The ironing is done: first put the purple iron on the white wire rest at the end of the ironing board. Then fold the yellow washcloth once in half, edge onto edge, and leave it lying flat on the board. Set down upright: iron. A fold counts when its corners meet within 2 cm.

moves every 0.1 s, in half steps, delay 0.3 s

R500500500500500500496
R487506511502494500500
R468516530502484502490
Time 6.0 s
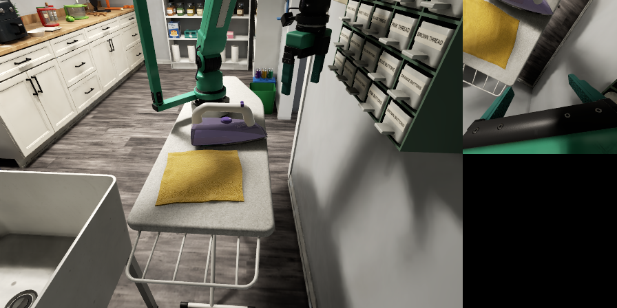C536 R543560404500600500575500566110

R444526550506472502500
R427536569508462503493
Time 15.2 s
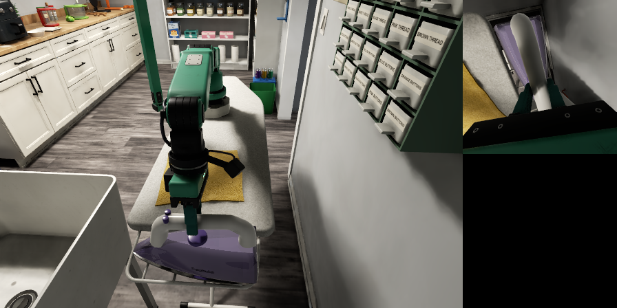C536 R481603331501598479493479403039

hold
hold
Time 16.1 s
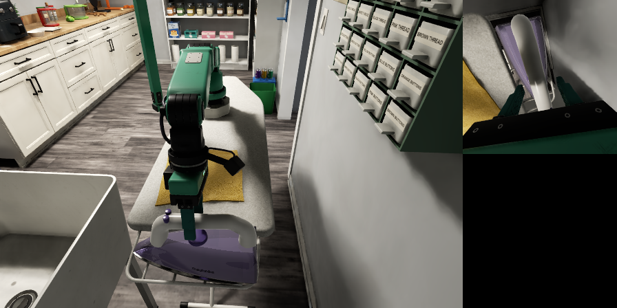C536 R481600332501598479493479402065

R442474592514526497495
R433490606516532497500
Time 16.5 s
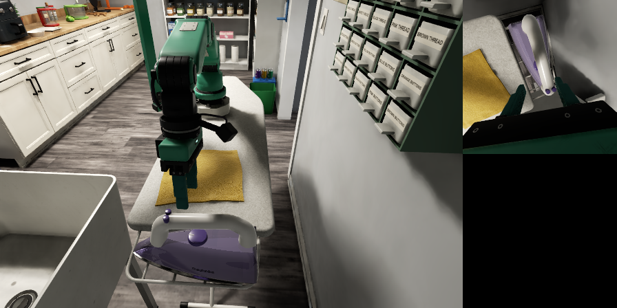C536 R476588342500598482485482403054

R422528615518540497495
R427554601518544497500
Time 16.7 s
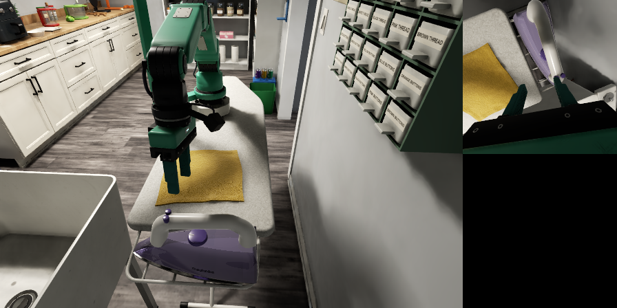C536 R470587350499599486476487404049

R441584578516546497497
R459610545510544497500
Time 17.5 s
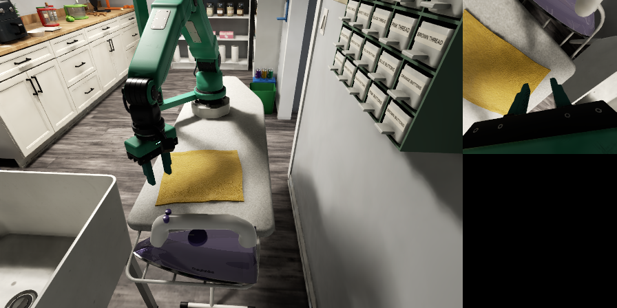C536 R454611372500600500437500423042

hold
hold
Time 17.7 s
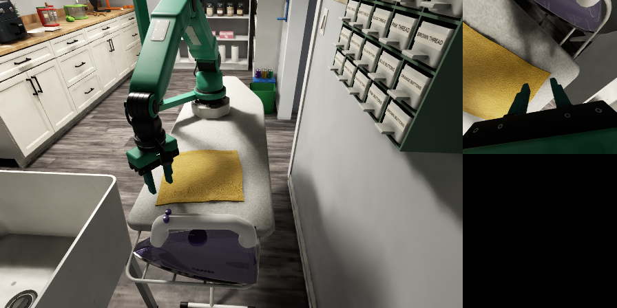C536 R453616372500600500434500425042

R498518498
R498536498
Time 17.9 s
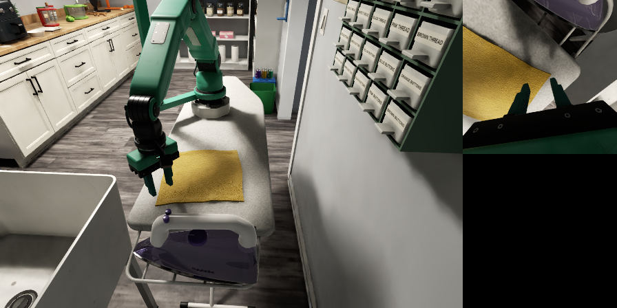C536 R453616372500600500434500425042

R496548496
R496548496
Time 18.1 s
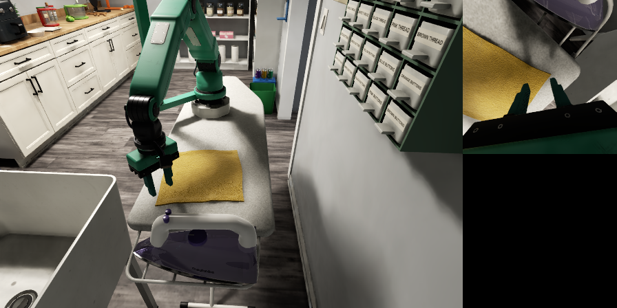C536 R453616371500600500434500425042

R496538496
R498528498
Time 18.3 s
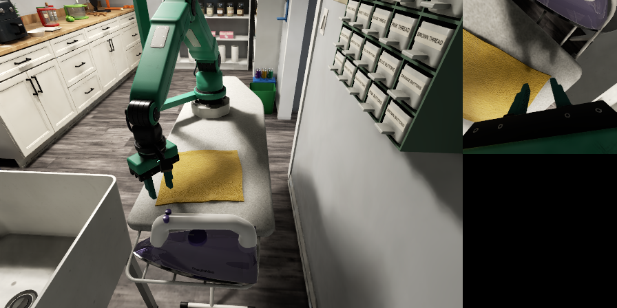C536 R453620371500600500434500425042

R498518500
R500512500
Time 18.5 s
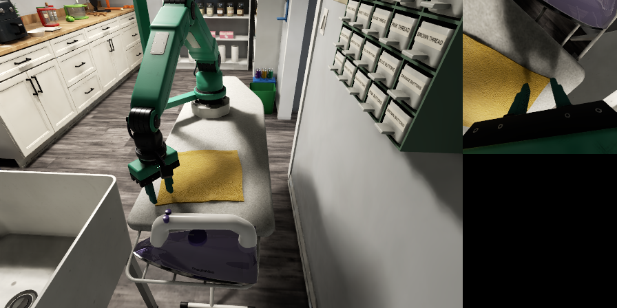C536 R453624371500600500434500425042

R500508500
R500504500500500500497
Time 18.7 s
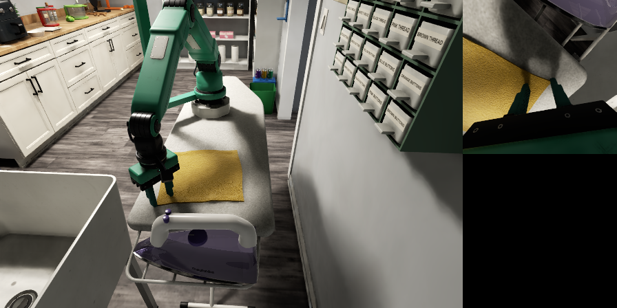C536 R453626371500600500434500425042

R500504500500500500504
hold
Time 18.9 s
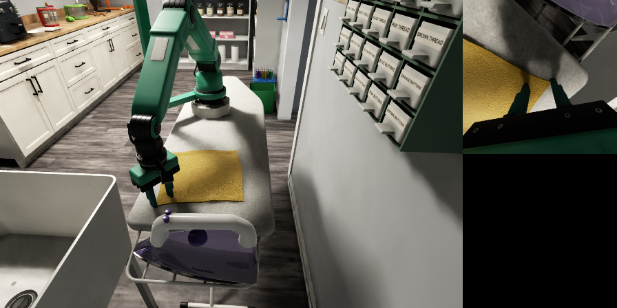C536 R453626371500600500434500425042

R500502500500500500504
hold
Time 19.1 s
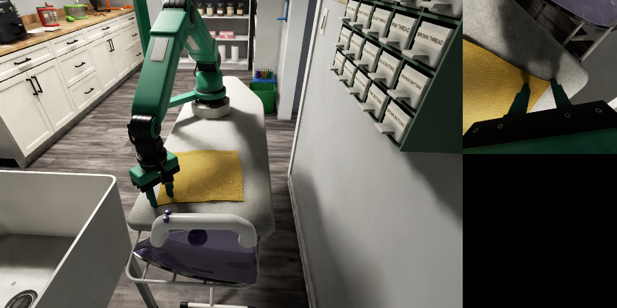C536 R453626371500600500434500425036

R500502500500500500504
hold
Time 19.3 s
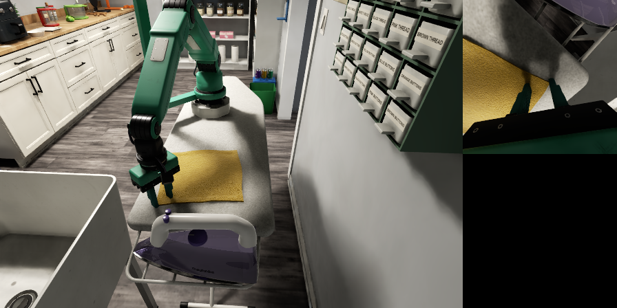C536 R453626371500600500434500425031

R498502498498500500504
hold
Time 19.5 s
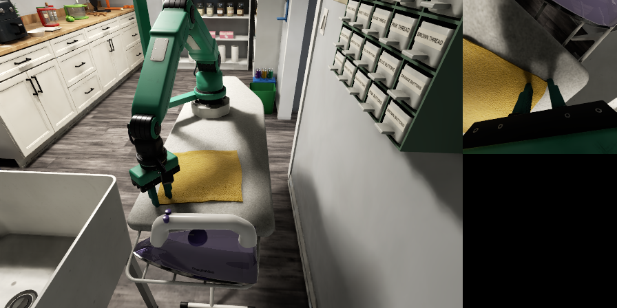C536 R453626371500600501434500425025

R498502498498500500504
R500502500500500500500
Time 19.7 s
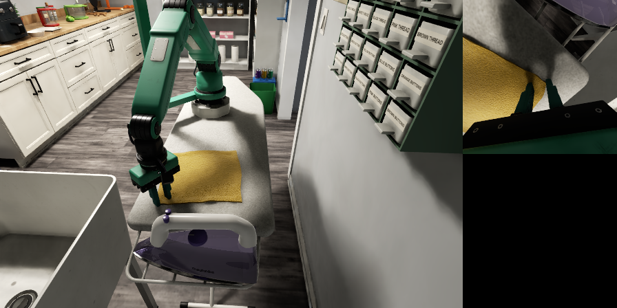C536 R453626371500600501434500425020

R500502500500500500504
hold
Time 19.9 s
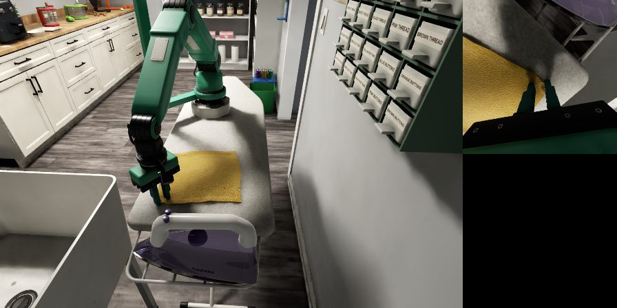C536 R453626371500600500434500425014

R500504500500500500504
hold
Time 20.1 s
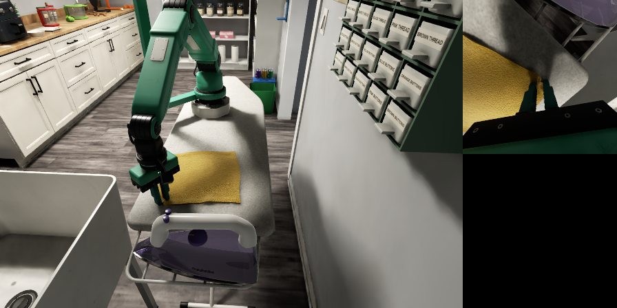C536 R453626371500600500434500425009

R500504500500500500504
hold
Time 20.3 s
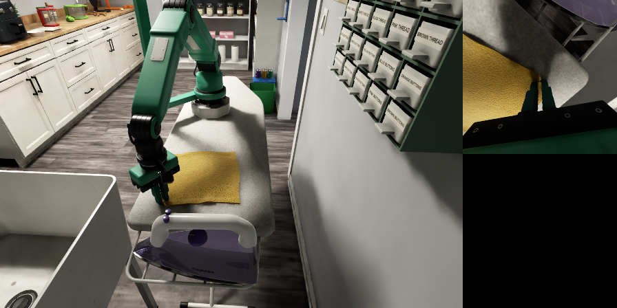C536 R453626371500600500434500425006

R500502500500500500504
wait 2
R499492516500482500500
R496480534500462500500
R494466558500440500500
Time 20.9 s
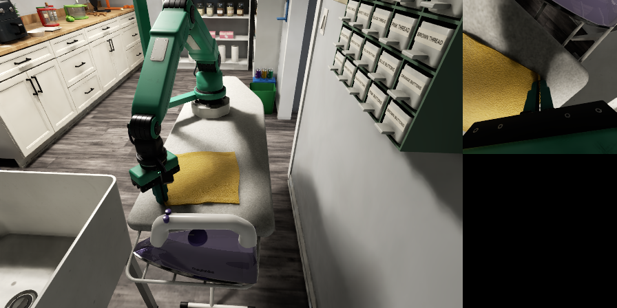C536 R453626371500600500434500425004

R493456572500424500500
R495454580500416500500
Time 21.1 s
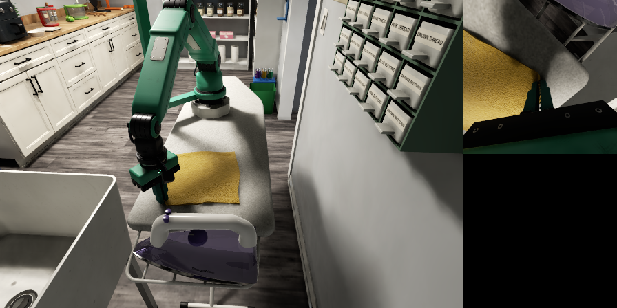C536 R452625373500600500440500420004

R494458584500412500500
R494466584500410500500
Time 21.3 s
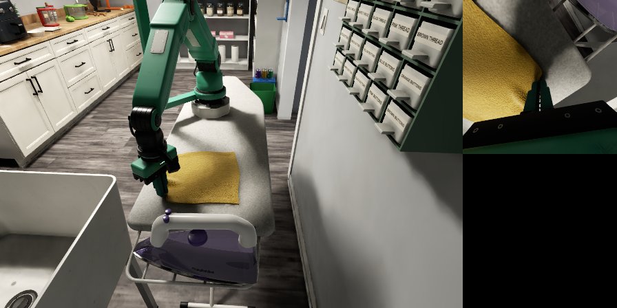C536 R452622378500600500457500410004

R492476584502410500500
R492488584502410500500
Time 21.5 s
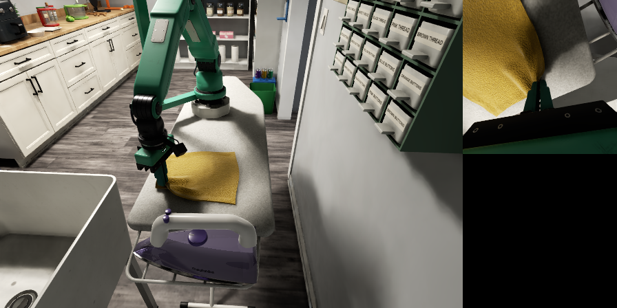C536 R451618385500600499481499402004

R492498584502410500500
R494512584500410500500
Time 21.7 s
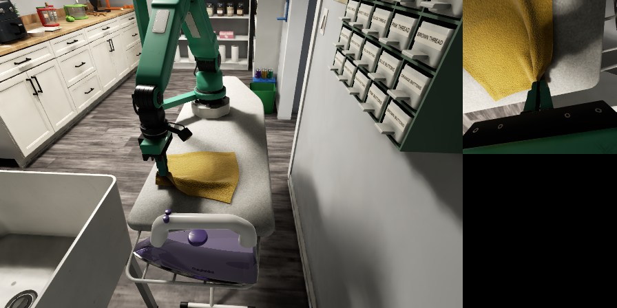C536 R451616392500600499506499400004

R495522582500412500500
R495530574502420500500
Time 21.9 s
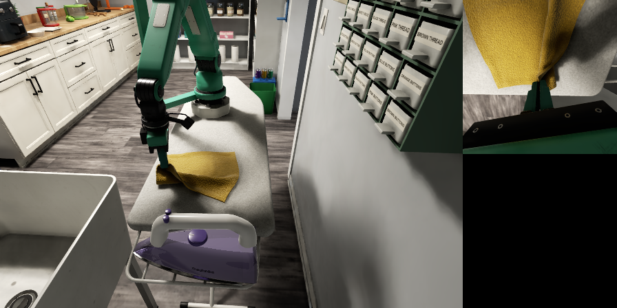C536 R450615399500600500531500405004

R496530562502434500500
R497522540502456500504
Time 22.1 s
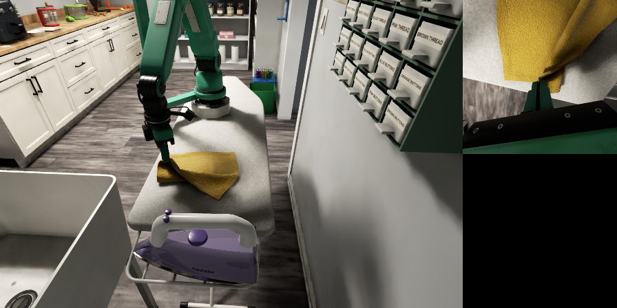C536 R450617406500600499554500416004

R499510520500478500500
hold
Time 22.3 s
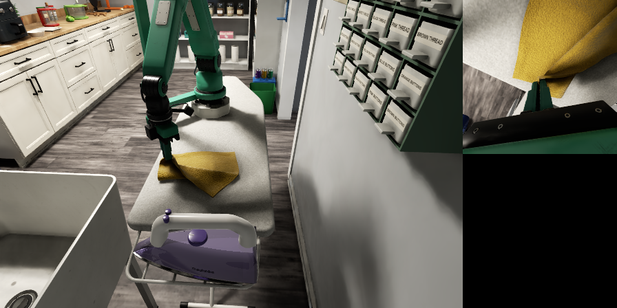C536 R450620411500600500571500429004

R500500502
hold
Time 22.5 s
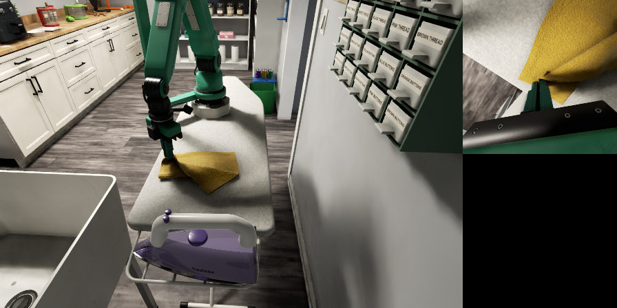C536 R449621414500600500577500436004

hold
hold
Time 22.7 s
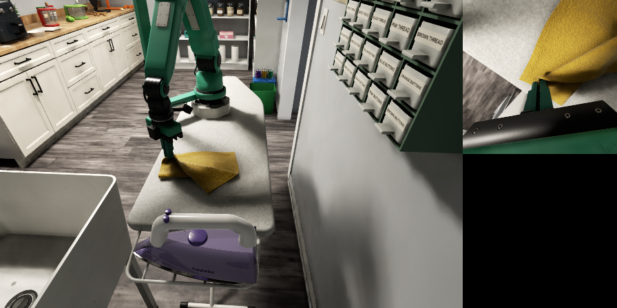C536 R449621414500600500577500436004

hold
R499512512500500500490
R499522522500500500536
R501522522
hold
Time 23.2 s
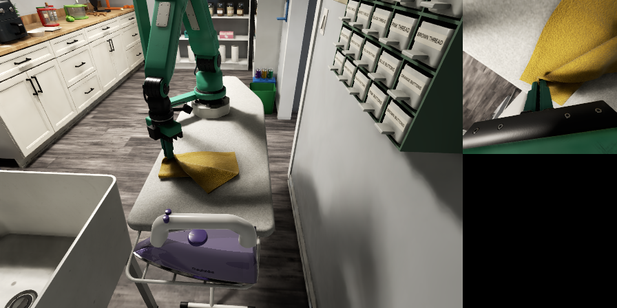C536 R449621414500600500577500436004

hold
hold
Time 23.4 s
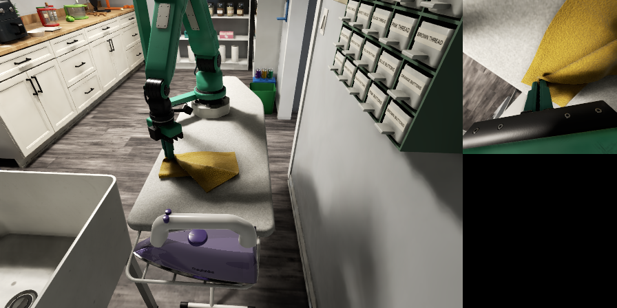C536 R449623416500600500577500436009

R500500500
hold
